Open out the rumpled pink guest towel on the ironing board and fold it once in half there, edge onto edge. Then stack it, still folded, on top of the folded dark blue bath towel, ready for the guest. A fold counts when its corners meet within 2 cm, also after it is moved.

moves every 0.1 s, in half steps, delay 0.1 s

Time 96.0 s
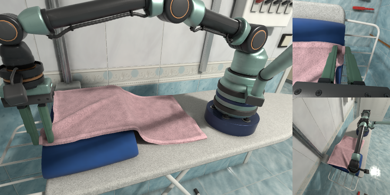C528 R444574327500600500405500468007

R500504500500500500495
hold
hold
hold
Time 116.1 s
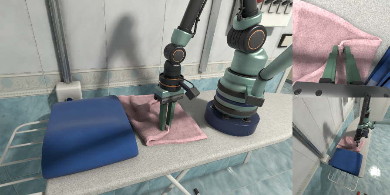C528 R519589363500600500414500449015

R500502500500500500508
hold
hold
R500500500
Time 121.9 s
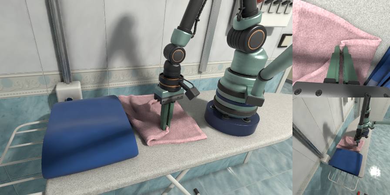C528 R519589363500600500414500449006

R494460492500500500490
R490454490
R484452487500502500500
R480456483
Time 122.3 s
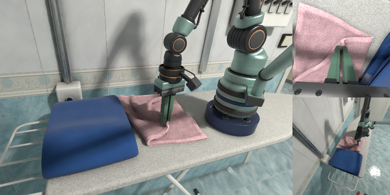C528 R518579361500600500414500449005

R477464483500504500500
R482472487
R490486493500504500500
hold
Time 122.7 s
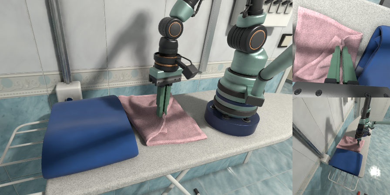C528 R514572358500600500413500451005

R499500499
hold
R499502499
R496510493
R491518486
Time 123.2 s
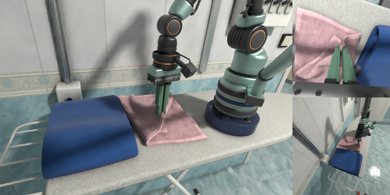C528 R514572358500600500413500452005

R489526480
R487534479
R490536482500502500500
R490536484500504500500
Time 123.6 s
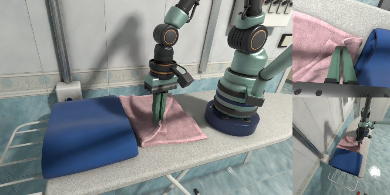C528 R511579353500600500412500452005

R494534489500504500500
R496526493499504501500
R499514496
R499504499500502500500
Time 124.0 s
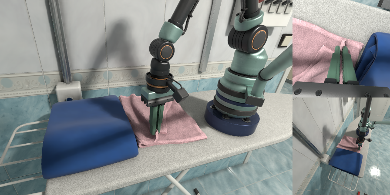C528 R510585351500600500411500454005

hold
hold
hold
R500500500500500500513
hold
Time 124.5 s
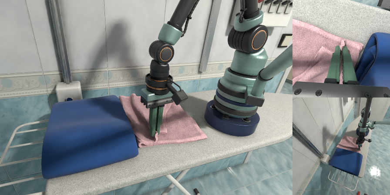C528 R510585351500600500411500454005

hold
hold
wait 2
R500476500
R501454501500502500503
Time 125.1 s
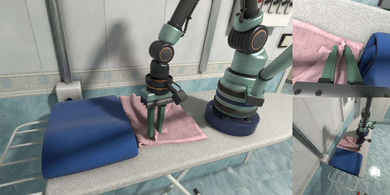C528 R510585351500600500411500454018

R508460506500512500500
R518480513500526500511
R531492525500548500500
R541500535500564500500
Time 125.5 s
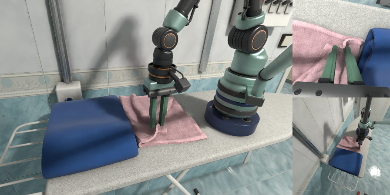C528 R513578353500600500405500467018

R537518534500558500500
R524532524500540500500
R511524511501520499500
R503508503
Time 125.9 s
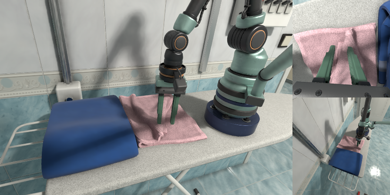C528 R519582359500600500400500504029

hold
R500500500500500500500
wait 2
R501500499501468499500
R503500500500436497503
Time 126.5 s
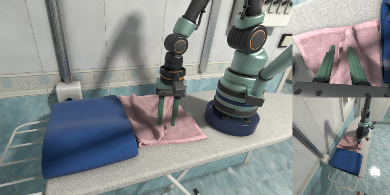C528 R519582360500600500400500505029

R504502499500418494500
R504502499500414494500
R504502499499414493500
R506502500497418494500
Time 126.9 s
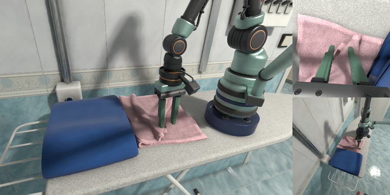C528 R520583359503600501412503452032

R506502500497428494500
R504502499497434494500
R501504499497442494500
R503504500497448494500
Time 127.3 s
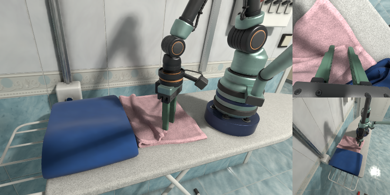C528 R521583359507600503457505410032

R503510500497454494500
R500516500497462494500
R500524500499470496500
R497526500499478496500
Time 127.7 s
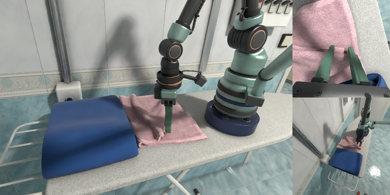C528 R522585359510599504485505401032

R492518500500488497500
R487508501
R484502501
R484500501
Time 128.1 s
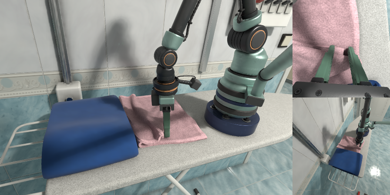C528 R520589359512599504496505400032

R489500500
hold
hold
hold
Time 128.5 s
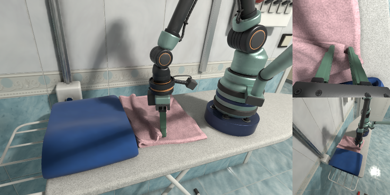C528 R518589359512599504495505400032

R501502501
R503504506500500500500
hold
hold
hold
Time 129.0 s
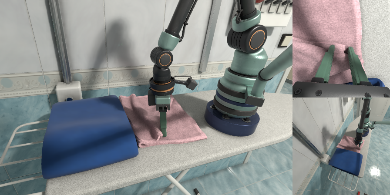C528 R518590360512599504495504400032

hold
R500502500
hold
R500502500
R500502500
hold
R500502500
R500502500500500500490
R500502500500500500490
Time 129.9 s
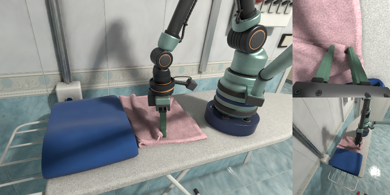C528 R518591360512599504495504400032

R501502501500500500490
R501502501500500500490
R500502500500500500490
R500502500500500500490
